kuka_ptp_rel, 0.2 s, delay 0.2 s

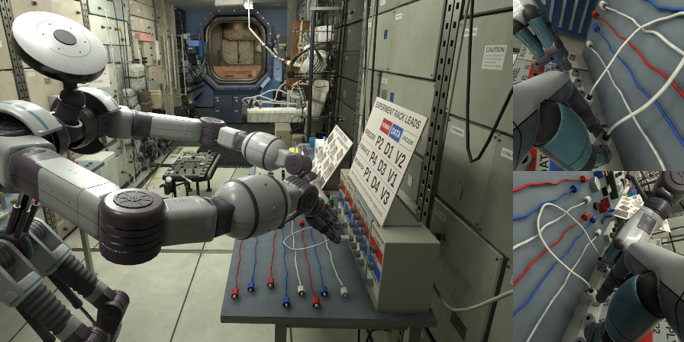R joints 107 35 -88 80 91 -32 -66, 933 -49 110, 64 3 -77, -4 100 0, 19, tips 21 31 153, 23 86 155, 8 54 93. L joints 104 36 -88 72 98 -31 -75, 968 122 62, 63 3 -78, -4 100 0, 5, tips 22 -39 153, 24 -73 156, 8 -56 79. Torso joints 424. Base. Camera 746 -1047 653, -5 95 -32, 100 5 -1

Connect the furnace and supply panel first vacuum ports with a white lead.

R: PTP_REL {A1 -0.05, A2 -0.07, A3 0.04, A4 -0.16, A5 0.13, A6 -0.03, A7 -0.17}
R: GRIP(18.5)
L: PTP_REL {A1 -0.38, A2 -0.58, A3 0.61, A4 -1.33, A5 0.72, A6 -0.41, A7 -1.35}
L: GRIP(0.0)
L: SET_thumb({thumb_x -0.1, thumb_y -1.0, thumb_z -0.5})
